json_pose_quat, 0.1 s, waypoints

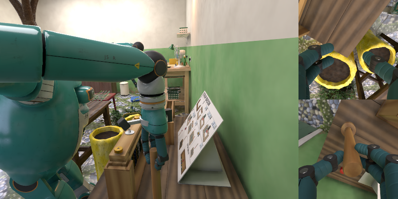R 372 -448 232, 0 0 -100, -15 99 0, 13, tips 0 -13 145, 12 18 146, -12 16 146. L 464 304 283, 0 -1 -100, -99 -16 0, 45, tips 0 32 145, 12 -30 147, -12 -31 147. Base. Camera 290 -819 504, 19 94 -28, 98 -21 -6
{"right": {"position": [0.372, -0.448, 0.232], "rotation": [0.000, -0.075, 0.997, -0.002], "gripper": 0.013, "thumb": [0.000, -0.013, 0.145], "index": [0.012, 0.018, 0.146], "middle": [-0.012, 0.016, 0.146]}, "left": {"position": [0.464, 0.304, 0.283], "rotation": [0.002, 0.763, -0.646, 0.003], "gripper": 0.045, "thumb": [0.000, 0.032, 0.145], "index": [0.012, -0.030, 0.147], "middle": [-0.012, -0.031, 0.147]}, "base": [0.000, 0.000, 0.000]}

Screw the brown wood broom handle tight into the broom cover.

{"right": {"position": [0.372, -0.448, 0.247], "rotation": [0.001, -0.075, 0.997, -0.002], "gripper": 0.001, "thumb": [0.000, 0.010, 0.132], "index": [0.012, -0.002, 0.138], "middle": [-0.012, -0.004, 0.138]}, "left": {"gripper": 0.046, "thumb": [0.000, 0.033, 0.145], "index": [0.012, -0.031, 0.147]}}
